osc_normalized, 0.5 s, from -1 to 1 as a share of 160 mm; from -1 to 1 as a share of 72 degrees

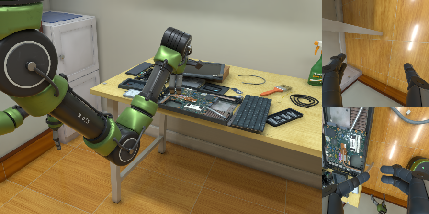R 673 -282 889, 22 7 -97, -92 -30 -23, 22, tips 0 -20 129, 12 18 130, -12 18 130. L 604 220 572, 48 0 -88, -88 0 -48, 126, tips 0 75 145, 12 -74 147, -12 -74 147. Camera -245 -687 1314, 80 41 -45, 47 -88 3

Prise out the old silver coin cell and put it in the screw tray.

[-0.001, 0.001, 0.009, 0.000, 0.000, 0.000, 0.65, 0.000, 0.000, 0.000, 0.000, 0.000, 0.000, 0.000, 0.000, 0.000, 0.000, 0.003, -0.087, 0.000, 0.000, 0.000, -1.00, 0.000, 0.000, 0.000, 0.000, 0.000, 0.000, 0.000, 0.000, 0.000]
